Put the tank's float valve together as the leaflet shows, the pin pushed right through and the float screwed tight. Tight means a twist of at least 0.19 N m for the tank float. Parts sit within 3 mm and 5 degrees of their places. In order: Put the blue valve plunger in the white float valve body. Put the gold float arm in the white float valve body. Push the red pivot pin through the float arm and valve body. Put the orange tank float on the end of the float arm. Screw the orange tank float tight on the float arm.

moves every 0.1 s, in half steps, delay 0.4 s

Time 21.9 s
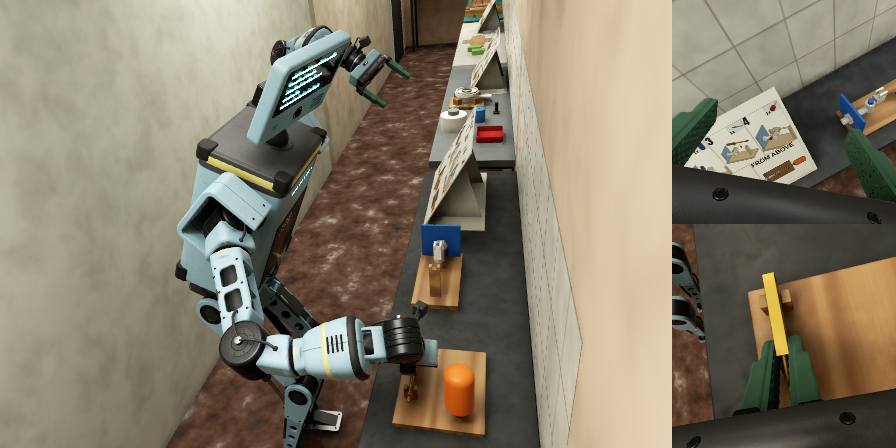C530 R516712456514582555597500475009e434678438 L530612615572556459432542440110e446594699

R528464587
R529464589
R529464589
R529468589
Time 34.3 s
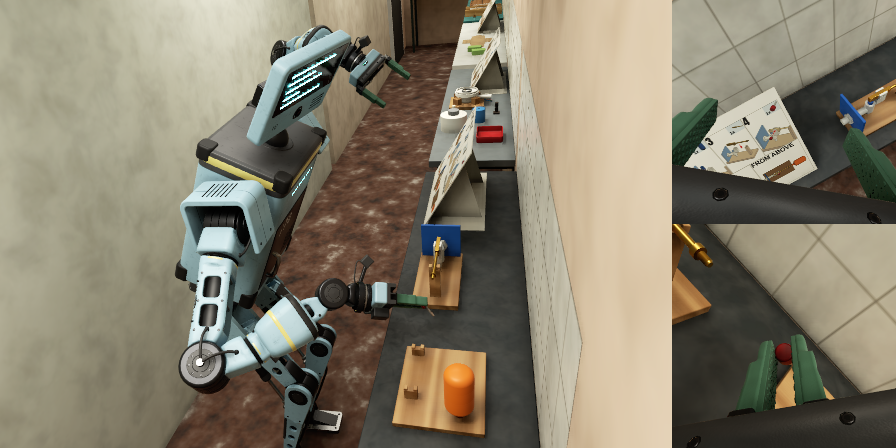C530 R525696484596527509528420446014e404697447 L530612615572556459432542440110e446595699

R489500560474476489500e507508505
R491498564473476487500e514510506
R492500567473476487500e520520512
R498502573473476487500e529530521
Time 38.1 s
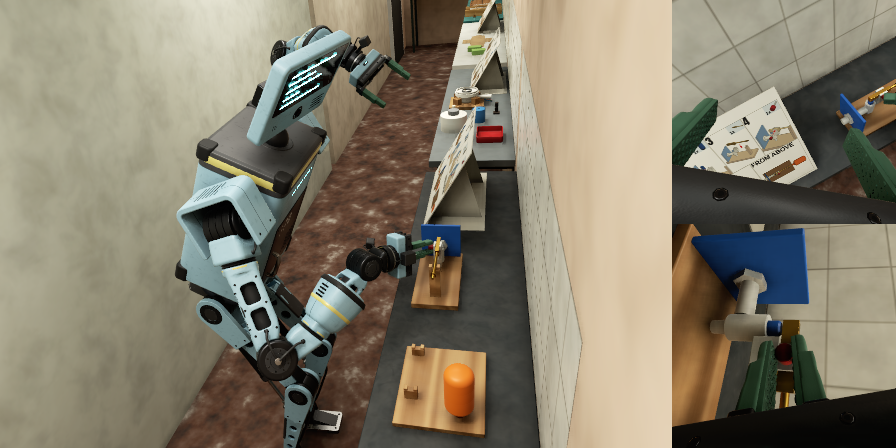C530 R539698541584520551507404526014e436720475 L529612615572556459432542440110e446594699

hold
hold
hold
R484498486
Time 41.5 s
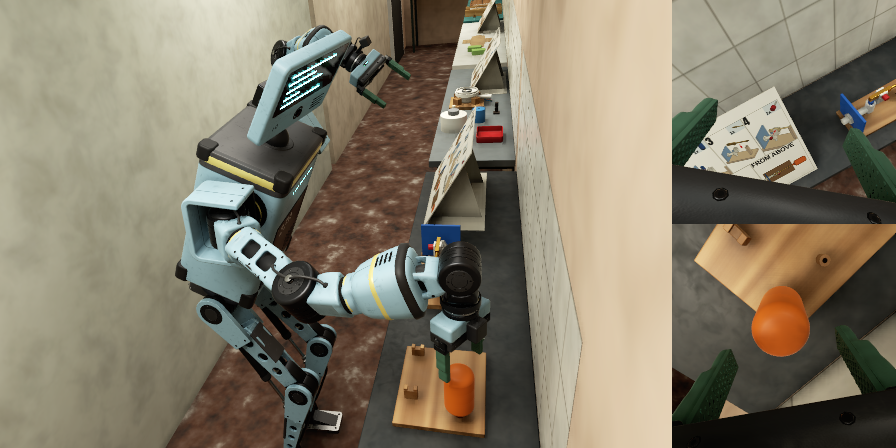C530 R534686423500600499576500565086e464653447 L530612615572556459432542440110e446594699

R502502499
hold
hold
hold
R496522502501500502500
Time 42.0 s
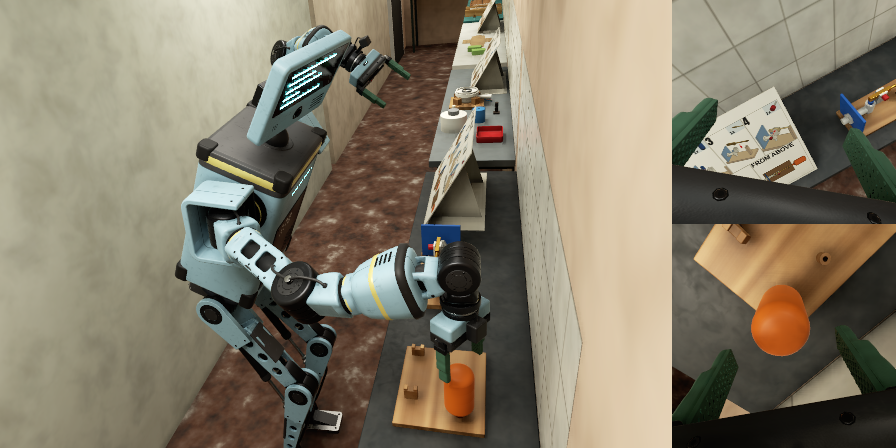C530 R534687422501600499576500565086e464653447 L529612615572556459432542440110e446594699

R494546501
R496556500503502501500
R497554499
R498552501
R500546500
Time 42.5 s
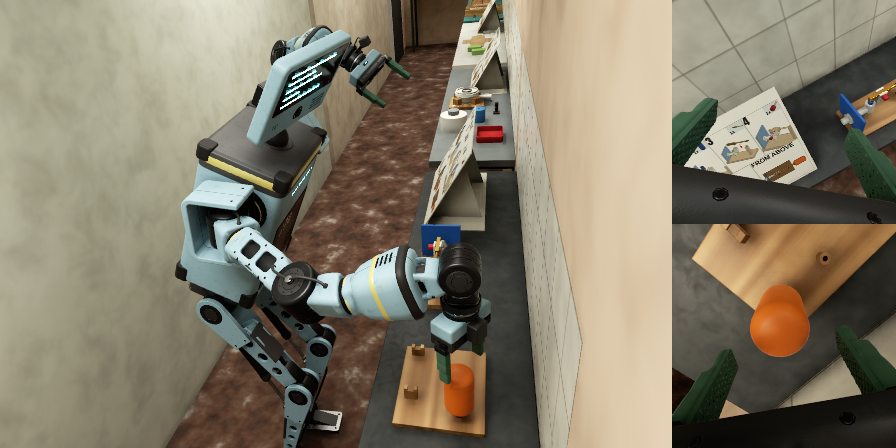C530 R534690423500600499576501565086e463656446 L529612615572556459432542440110e446594699

R500526500
R500508500
hold
R501500502500500500460
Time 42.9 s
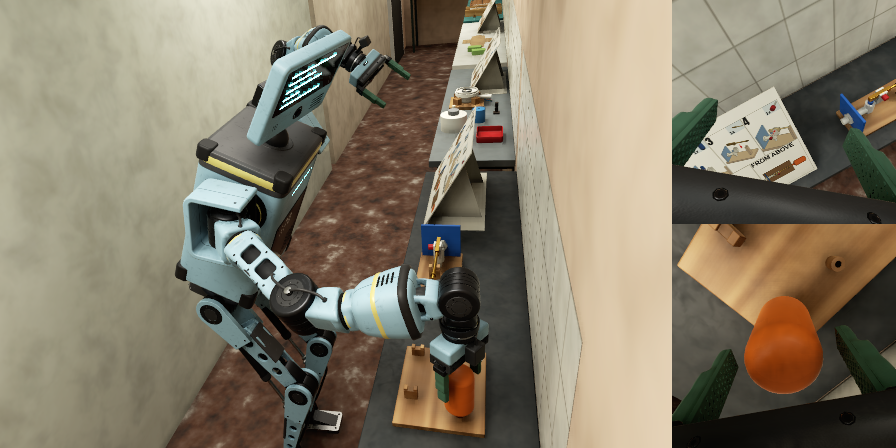C530 R533702423500600500577500564086e462661446 L529612615572556459432542440110e446594699

hold
hold
hold
hold
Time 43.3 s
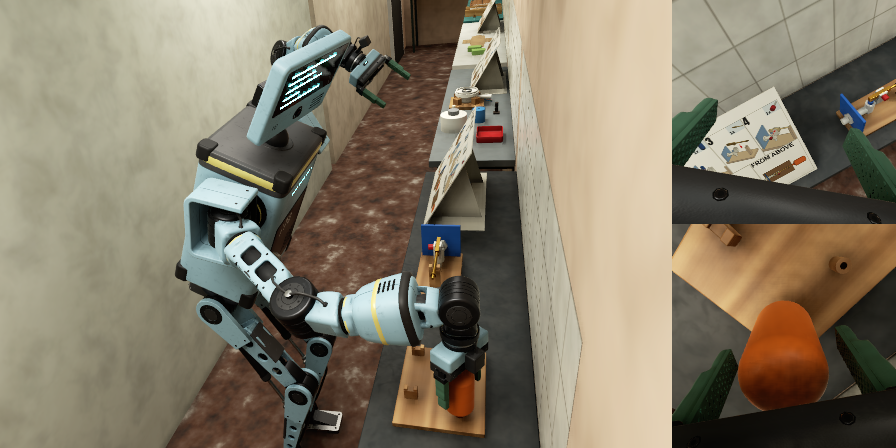C530 R533704423500600500577500564085e462661446 L529612615572556459432542440110e446594699

hold
hold
hold
hold
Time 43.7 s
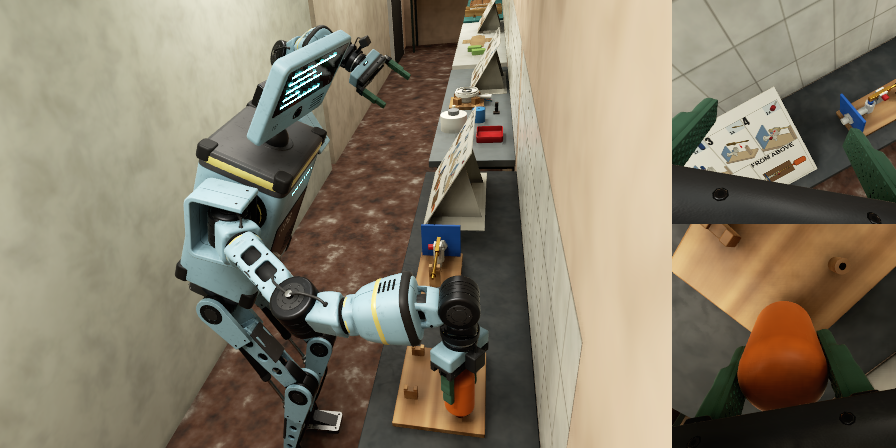C530 R534704423500600500577500564056e462661446 L530612615572556459432542440110e446594699

hold
R499500498
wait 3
R500472500
R501446502502500499500
R500438513511496494500
R499450528519494490500
R497470538527494486500
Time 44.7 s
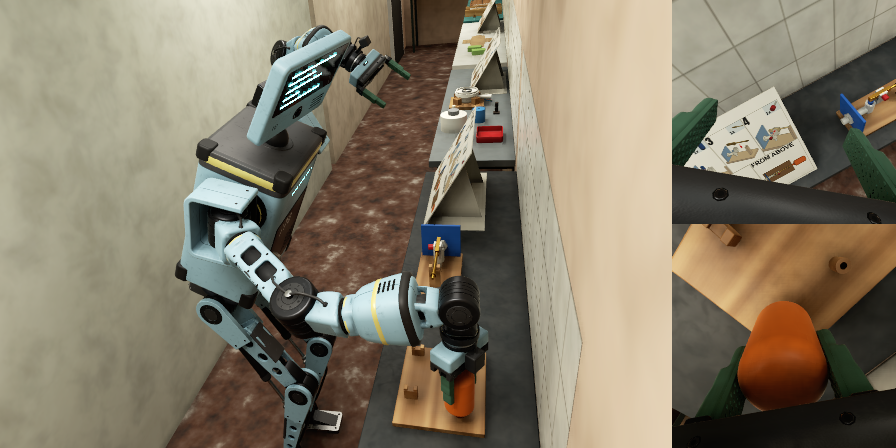C530 R533703422500600500577500564056e462660446 L530612615572556459432542440110e446594699

R496492543530492484500
R496506545532490483500
R498510544533490481500
R496510545533490481500
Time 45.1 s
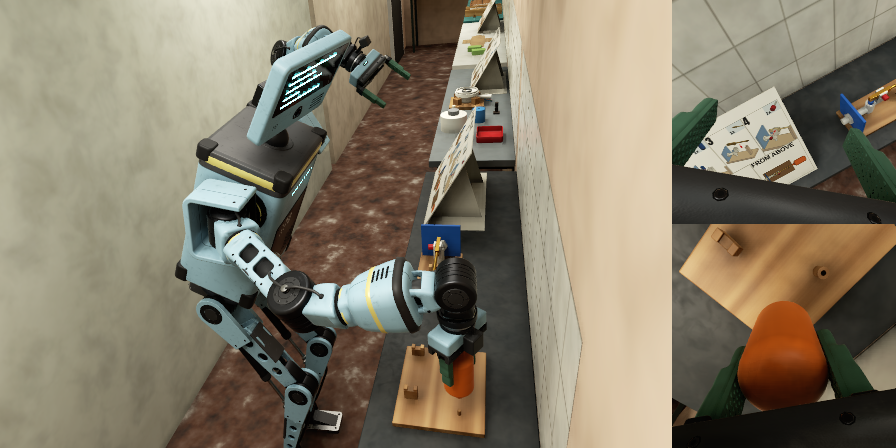C530 R534692426504600508575492566056e461657445 L530612615572556459432542440110e446594699

R496508545534492482500
R496508545532492483500
R496508545532490483500
R496508543532490483500
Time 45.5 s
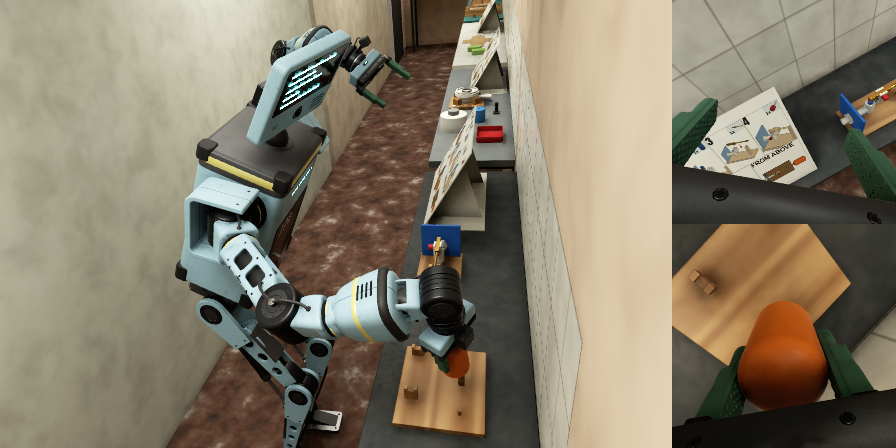C530 R533692436517593534566464566056e453664441 L530612615572556459432542440110e446594699

R496506543534492482500
R493506542534492482500
R493506542531490481500
R495506541531490481500
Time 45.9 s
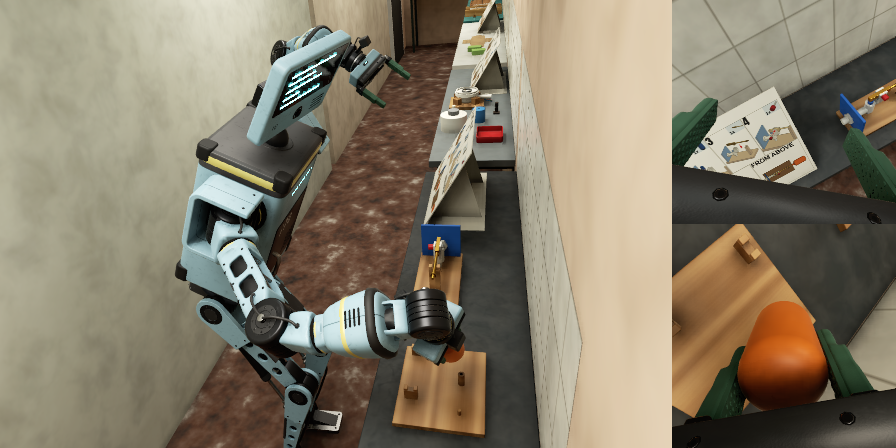C530 R532694446526579556555441558056e447671440 L529612615572556459432542440110e446594699

R496506543532490483500
R493504542532490483500
R493504542532490483500
R492504540531492481500
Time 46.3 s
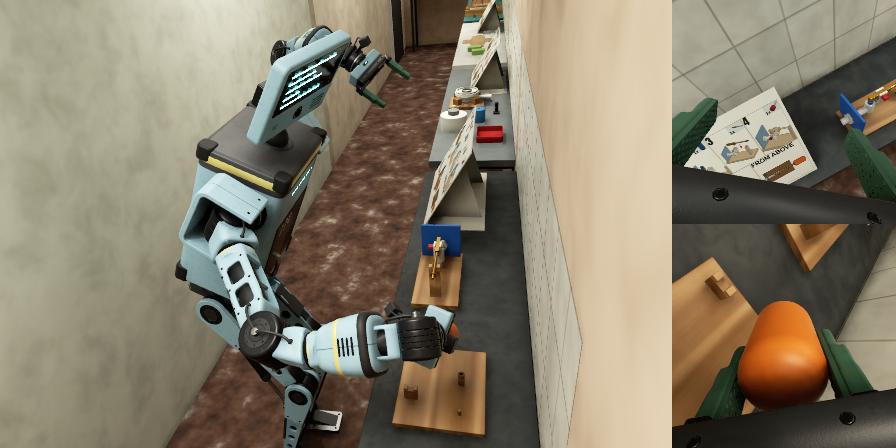C530 R531695456531559575542421545056e443679441 L529612615572556459432542440110e446594699

R492504540531492481500
R493504542532490483500
R494504544532490483500
R497504549528492485500
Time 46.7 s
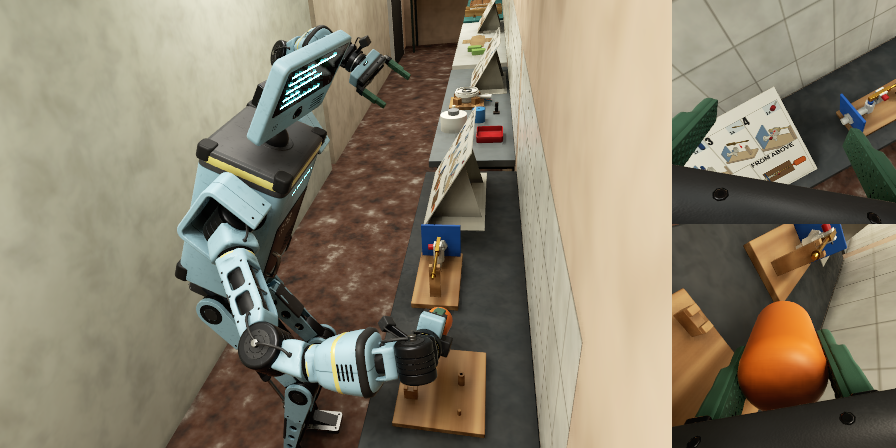C530 R530696465531535588528408527056e441687444 L529612615572556459432542440110e446594699

R500502552523494488500
R505500552512496493500
R508500545
R508500528500500500500
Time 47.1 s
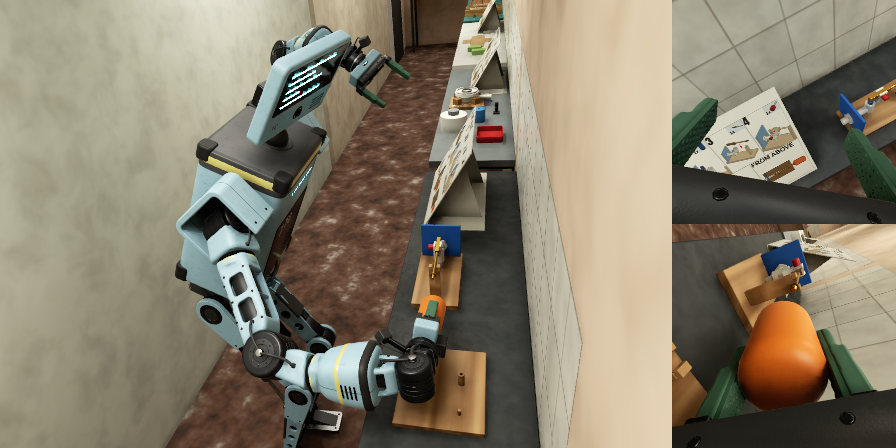C530 R528697474528509596514401506056e441696450 L530612615572556459432542440110e446594699

hold
hold
hold
R501498506
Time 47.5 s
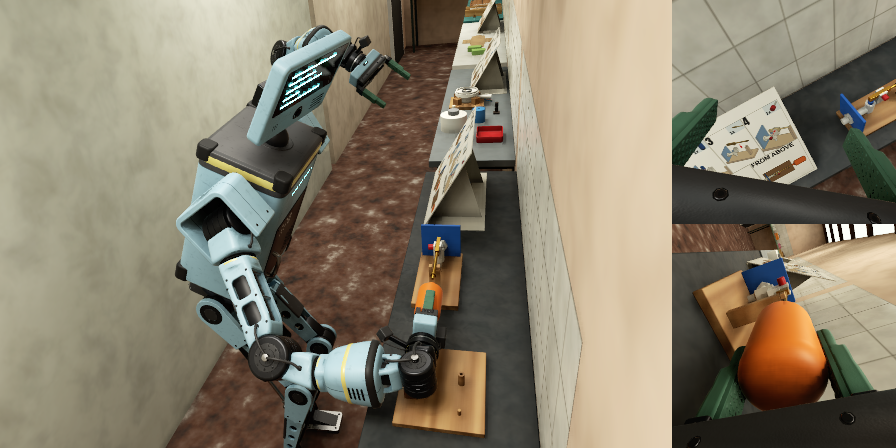C530 R529697485526500597509400498056e442700454 L530612615572556459432542440110e446594699

R502496512
R504498512
R502500508
R501500506
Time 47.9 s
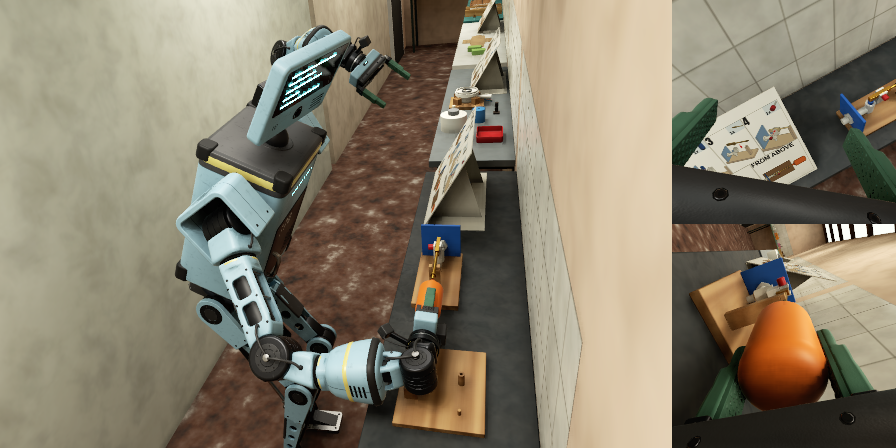C530 R530697485526500597509400498056e442700454 L530612615572556459432542440110e446594699

R501500506
R501500506
R502500508
R502500508
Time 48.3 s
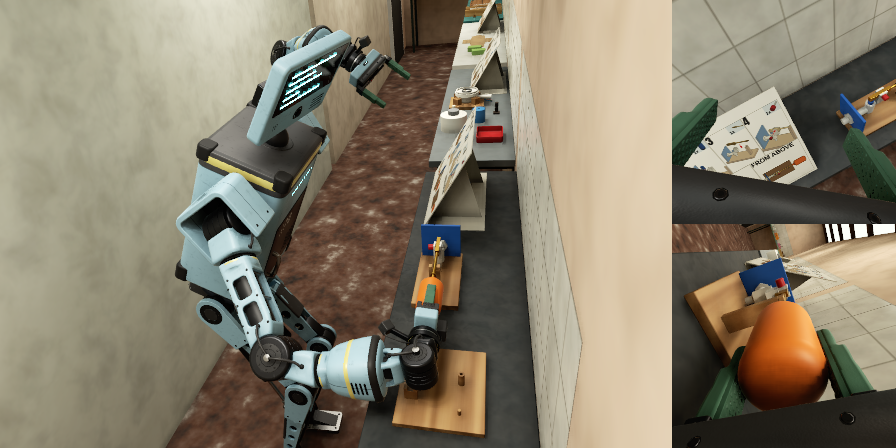C530 R530697487526500597509400498056e442701454 L530612615572556459432542440110e446594699

R501500506
hold
hold
hold
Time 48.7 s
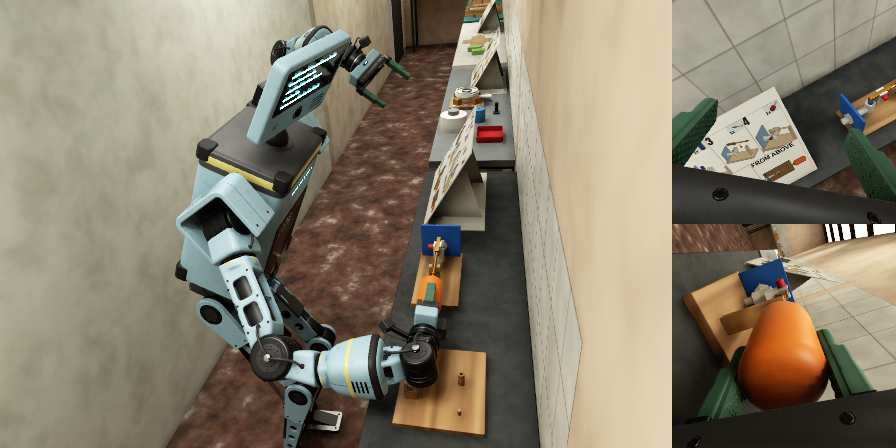C530 R531697489526500597509400498056e442701454 L530612615572556459432542440110e446594699

R500500500510500545500
R500500500522500588500
R500500500526502601500
R500500500526502601500
R500500500527500603500
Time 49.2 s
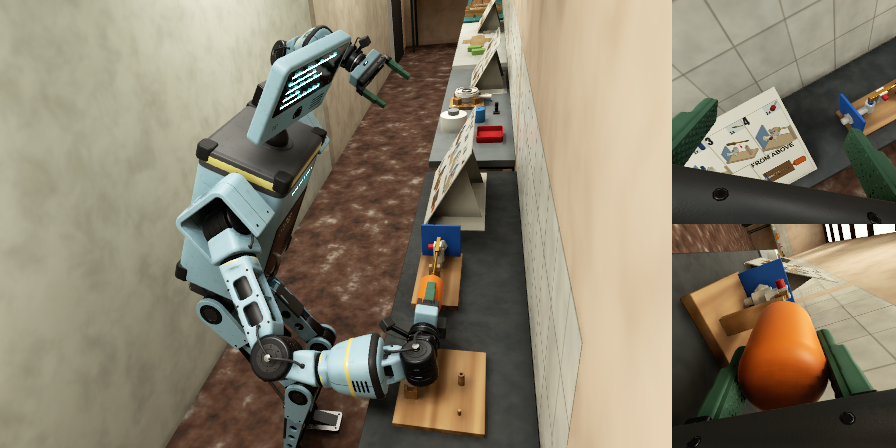C530 R531697490526500597513401497056e442701454 L530612615572556459432542440110e446594699

R500500500527500603500
R500500500527502603500
R500500500526502601500
R500498500526500601500e502472483
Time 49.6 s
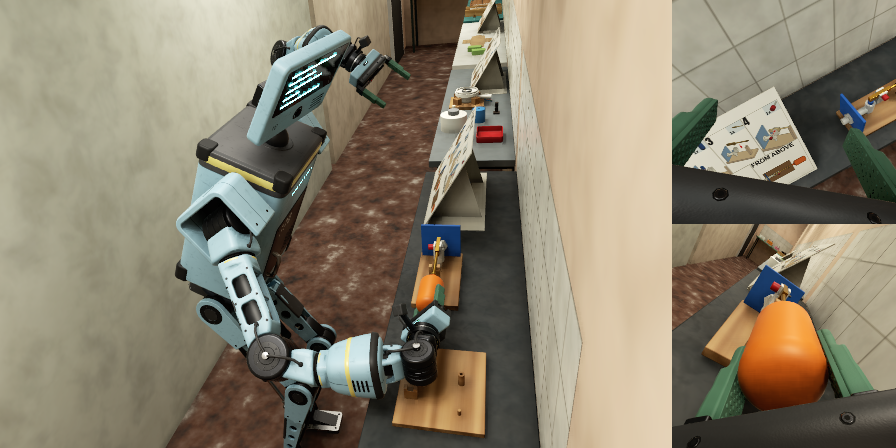C530 R531697490526501597578440480056e441696450 L529612615572556459432542440110e446594699

R500500500526500601500
R504500498526502601500
R502500499526504601500
R502500499525504604500
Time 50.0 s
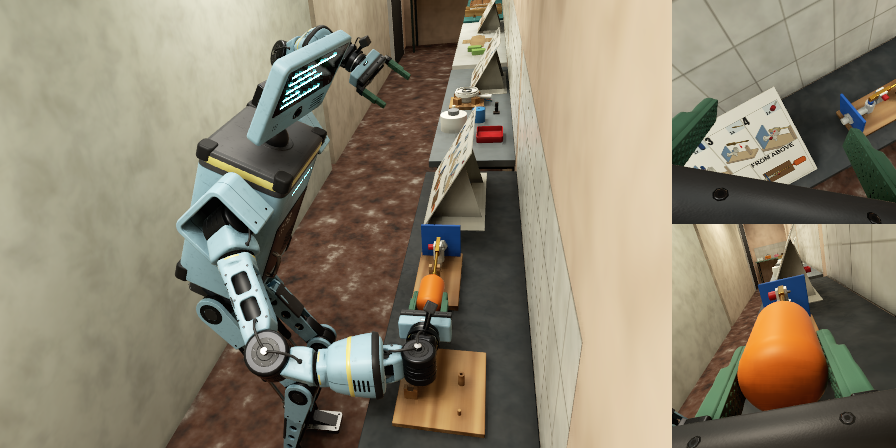C530 R530697490525501597595518475056e441691447 L529612615572556459432542440110e446594699

R504500498525504604500
R504500498525504602500
R504502498525504602500e500472487
R502502499525504604500
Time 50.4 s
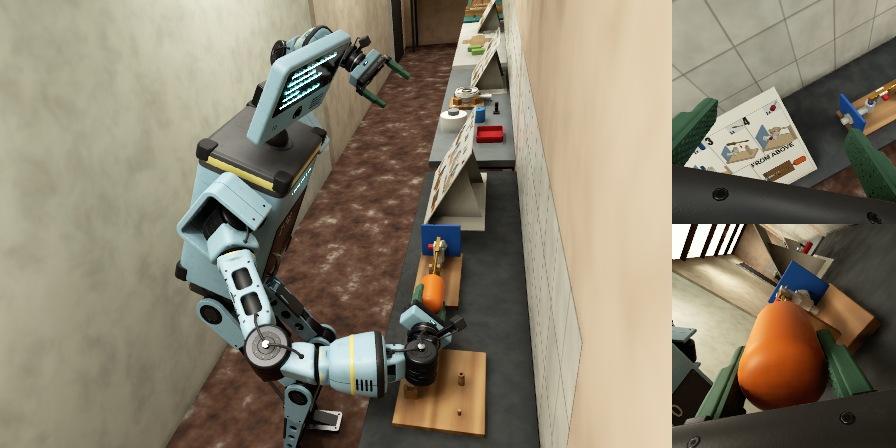C530 R531697490525500597561577484056e441688445 L529612615572556459432542440110e446594699

R502502499522504597500
R502502499514504561500
hold
hold
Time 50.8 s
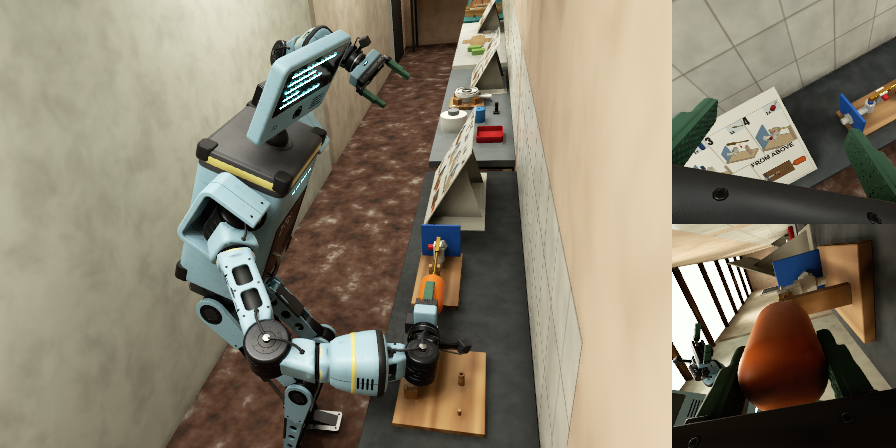C530 R531697490525500597478597506056e442681442 L529612615572556459432542440110e446594699

hold
R502502499498502501514
hold
hold
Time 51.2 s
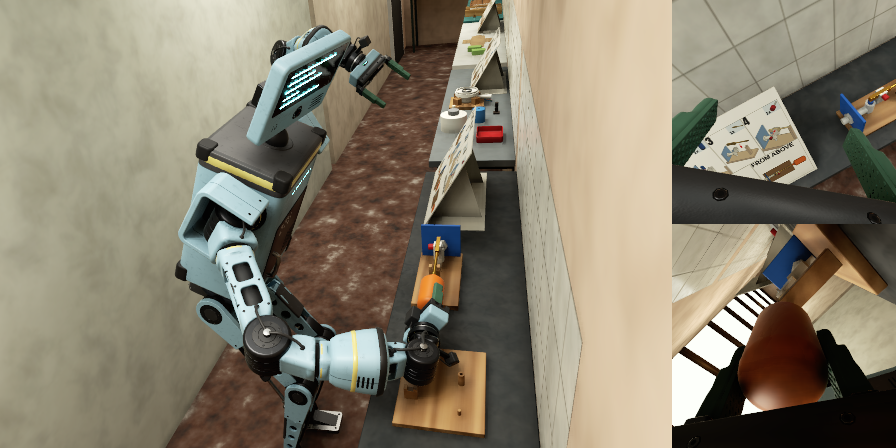C530 R531696490525500597445582514056e442680442 L529612615572556459432542440110e446594699

R500500500
R500500500494500476500
R500500500483500434500
R500500500476500407500
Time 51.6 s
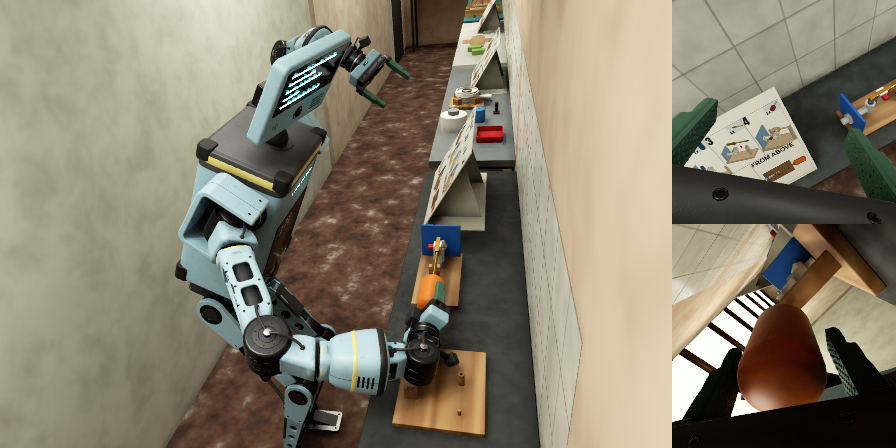C530 R531697490526501597445582514070e442680442 L530612615572556459432542440110e446594699

R500500500474500399500
R500500500474498399500
R500500500473498397500e499518507
R500500500475500396500
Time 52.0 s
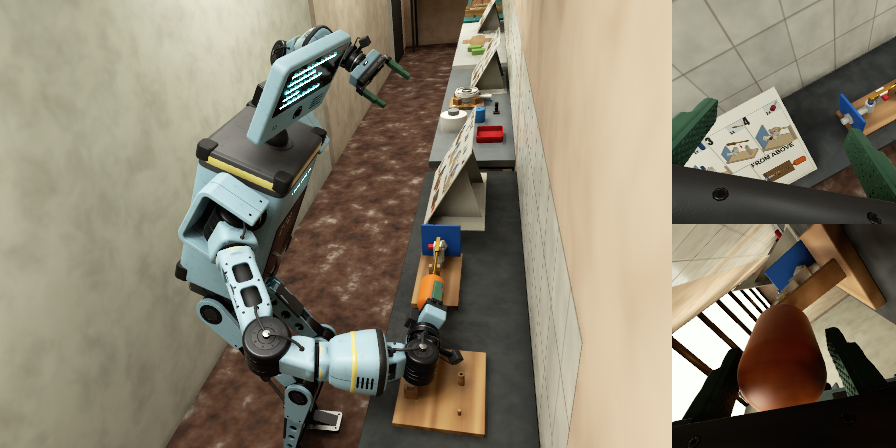C530 R531697490526501597475597506070e441683442 L530612615572556459432542440110e446594699

R500500500475500396500
R500500500473498397500
R500502500473498397500
R500502500473500397500e499518512
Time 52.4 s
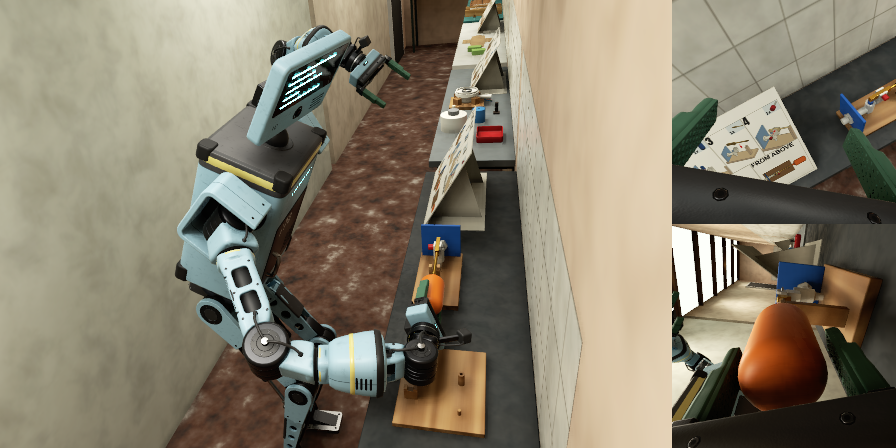C530 R531697490526501597550586485070e441687444 L530612615572556459432542440110e446595699

R502500499475500396500
R502498499474498399500
R500502500473500397500
R500500500473500397500
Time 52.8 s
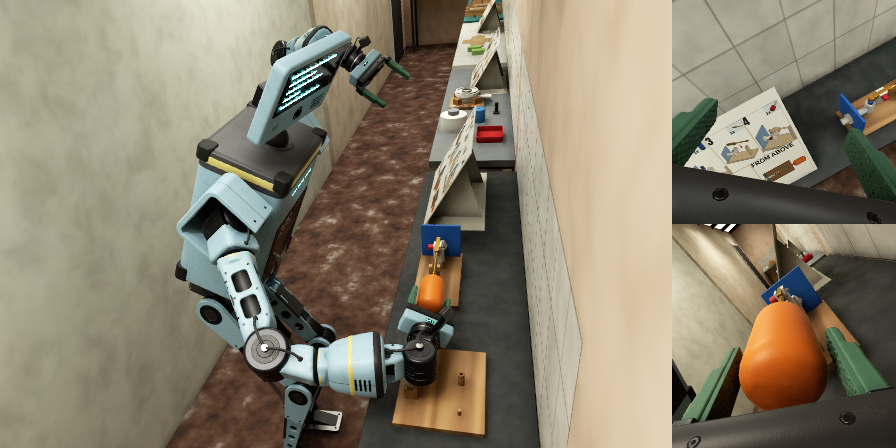C530 R531697490526501597595520474070e441692447 L530612615572556459432542440110e446595699

R500500500473498397500
R500500500473498397500
R500502500475500396500e504518516
R500500500480500420500
